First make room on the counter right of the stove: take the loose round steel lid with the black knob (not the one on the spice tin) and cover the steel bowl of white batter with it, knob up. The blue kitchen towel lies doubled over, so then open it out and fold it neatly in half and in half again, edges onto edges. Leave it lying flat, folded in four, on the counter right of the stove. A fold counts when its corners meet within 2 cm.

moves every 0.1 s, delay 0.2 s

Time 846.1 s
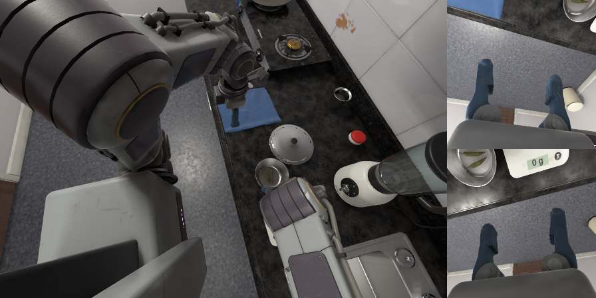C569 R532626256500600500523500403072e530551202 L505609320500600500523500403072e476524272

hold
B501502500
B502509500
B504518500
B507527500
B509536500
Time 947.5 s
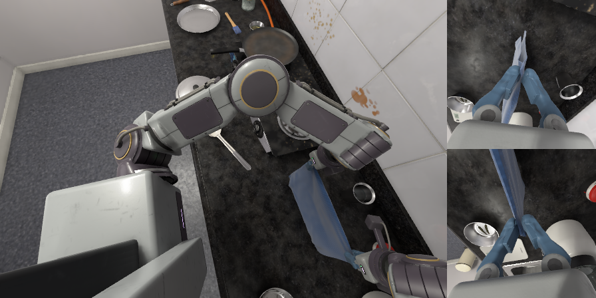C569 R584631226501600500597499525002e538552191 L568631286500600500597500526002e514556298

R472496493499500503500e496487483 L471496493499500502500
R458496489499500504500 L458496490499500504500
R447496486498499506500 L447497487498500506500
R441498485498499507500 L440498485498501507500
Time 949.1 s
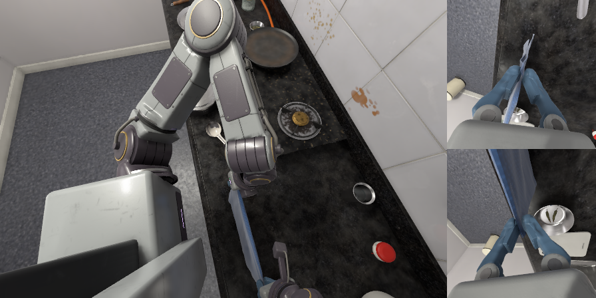C569 R523631210480598495595520525002e530539165 L507631270481598495595520525002e497550320

L494502498
hold
R499500500 L499500500
hold
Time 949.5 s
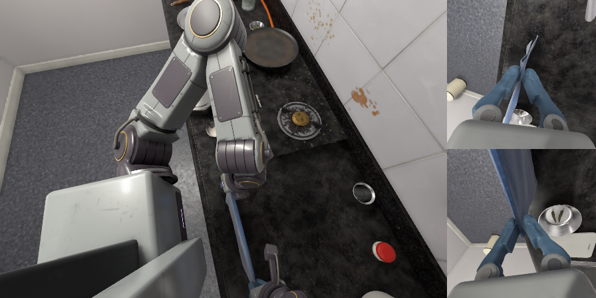C569 R520631209480598495595521525002e530540165 L504631269480598495595520525002e497550321

hold
hold
hold
hold
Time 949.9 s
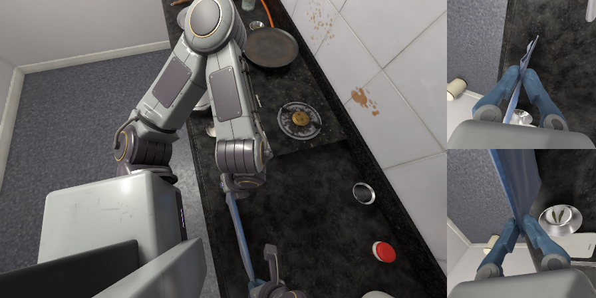C569 R520631209480598495595521525002e530540165 L504631269480598495595521525002e497550321

hold
L501500500
R502502500 L503502501
R505504501 L506504502
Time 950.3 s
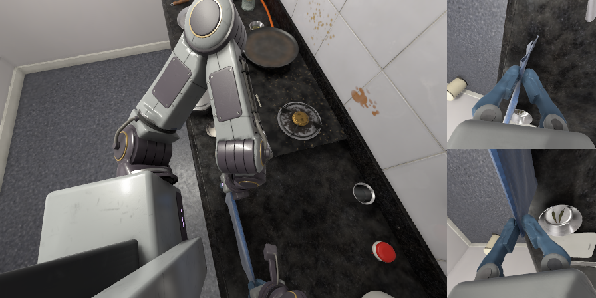C569 R520631209480598495595521525002e530540165 L504631269480598495595521525002e497550321

R512507503 L512507503
R518510505 L518510505500499500500
R526511507 L526511507
R532511508 L532511508
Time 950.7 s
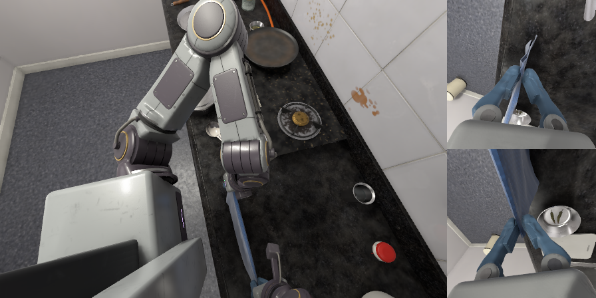C569 R523633210479598494594521525002e531541167 L507633270480598495595521525002e499551320

R537512509 L537512509500500500500
R539513509 L540513510
R542517510 L542517511
R544520511 L544520512
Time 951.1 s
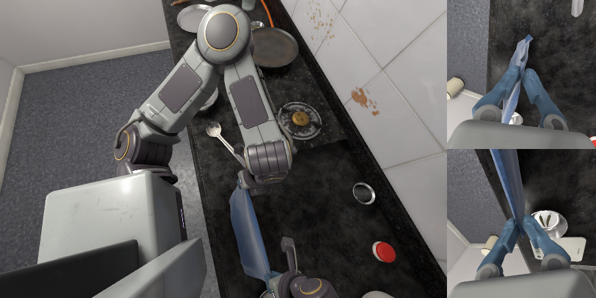C569 R535637213479598494594522525002e535544172 L519638273479598494594522525002e503554318

R545525512 L545525512
R546529512 L546529512
R546533512e517533525 L546533512
R546536511 L546536511
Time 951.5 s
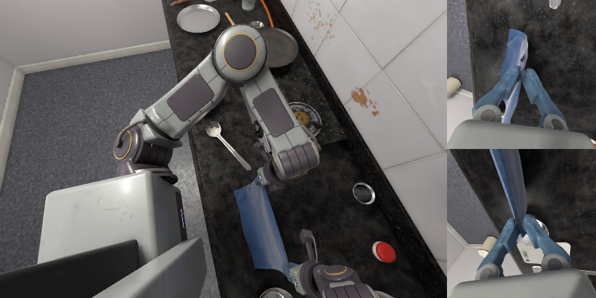C569 R549645217479598494594522525002e540551180 L534645277478597494594522525002e509559312

R544540511 L544539511
R541542510 L541542510
R537544510 L537543510
R533544509 L534544508
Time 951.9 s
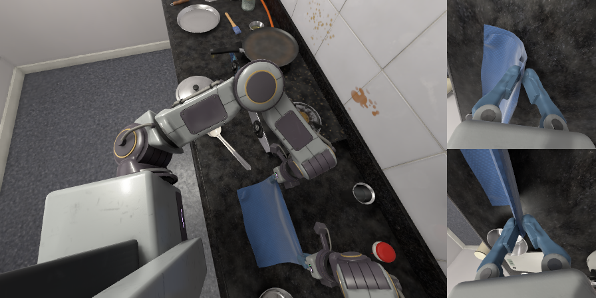C569 R566660221478597494594522525002e544564189 L550660281478597494594523525002e517569304

R527541508 L528541507
R522538506 L523538505
R517535505 L518535504
R514532504 L515531503
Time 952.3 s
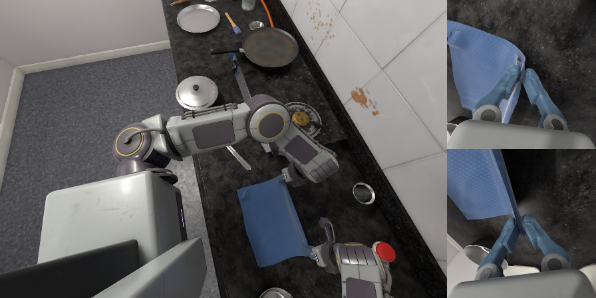C569 R574672223479598494594522525002e545580197 L558672284478597494594522525002e522582296

R510525503 L511525502
R507517502 L508518501
R504510501
R502505501
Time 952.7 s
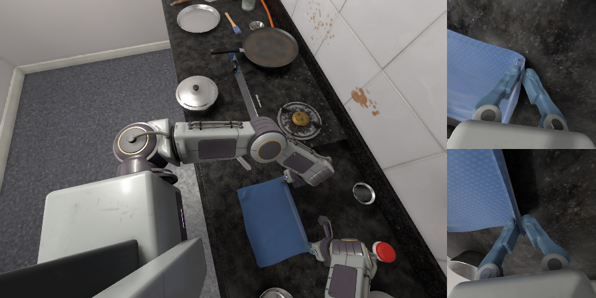C569 R578681224479598494594521525002e544591201 L562681285479598495594522525002e523593290

hold
hold
hold
hold
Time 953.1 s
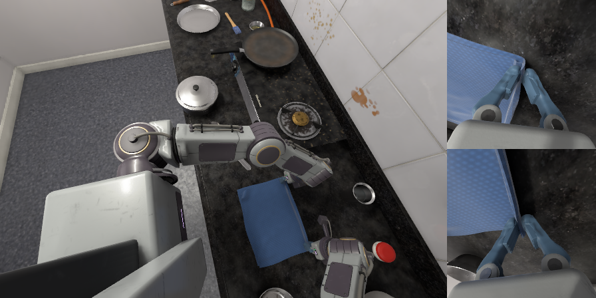C569 R578682225480598495595521525002e544593202 L563682285480598495594521525002e523594289

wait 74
R500500500500499500510 L500500501500500500510
R501500500500499500504 L501500501500500500504
R502500500500500500511 L502500501500500500511
R504500501 L503500501
R505500501500500500519 L505501501500500500519
R508500502 L508501502
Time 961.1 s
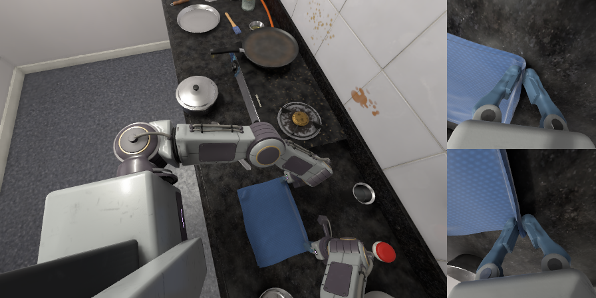C569 R579682225480598494595521525005e544593202 L563682285479598495594521525003e523594288

R512500502 L511501503
R517501503501501500500 L517501504500499500500
R520500505 L521499505500500499500
R521495506501500497500 L522494505501500497500
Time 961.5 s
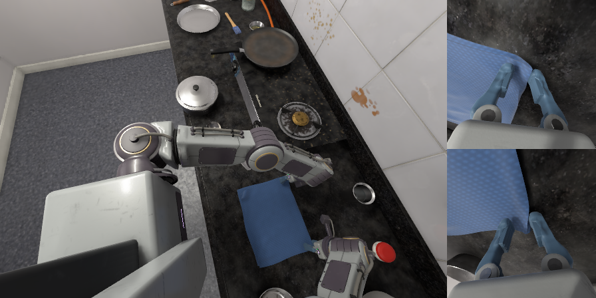C569 R582682225480598494594521525022e542598203 L566682286479598494594521525021e522599285

R520490506501499494500e498507499 L521489505501500493500
R517482505503500489500e510464499 L517483505502499488500
R513475503504500485500e516437494 L511477504503500485500
R506474502503499486500e514435492 L506475501504501487500
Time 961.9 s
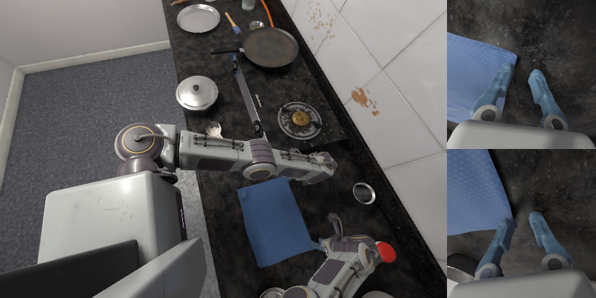C569 R589679227485599496596516525022e541603204 L573679288486599495595515526021e521603283

R501477502502498488500e509452488 L502476499504502490500
Re504472493 L501484498503502494500
hold
R500498500
